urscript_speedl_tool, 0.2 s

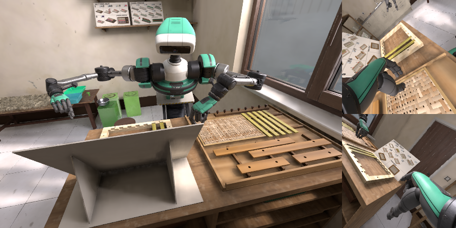R -511 364 660, 33 88 -36, 60 -48 -64, 72, tips 15 -12 123, 15 105 124, 6 44 74, -10 40 66, -21 39 60. L 118 403 625, -1 100 1, 98 1 22, 24, tips 15 -27 124, 24 -67 125, 7 -66 125, -10 -40 66, -22 -39 60. Base. Camera 476, -2 49 87, 100 4 0

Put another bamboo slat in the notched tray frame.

speedl(in_tool([0.000, 0.000, 0.000, 0.00, 0.00, 0.00]), a=5) # right
rq_move(65) # right
set_thumb([0.000, 0.000, 0.000]) # right
set_index([0.000, 0.000, 0.000]) # right
set_middle([0.000, 0.000, 0.000]) # right
set_ring([0.000, 0.000, 0.000]) # right
set_little([0.000, 0.000, 0.000]) # right
speedl(in_tool([-0.018, 0.234, 0.000, 0.03, -0.03, 0.03]), a=5) # left
rq_move(191) # left
set_thumb([0.000, 0.000, 0.000]) # left
set_index([0.000, 0.000, 0.000]) # left
set_middle([0.000, 0.000, 0.000]) # left
set_ring([0.000, 0.000, 0.000]) # left
set_little([0.000, 0.000, 0.000]) # left
set_base([0.000, 0.000, 0.00])
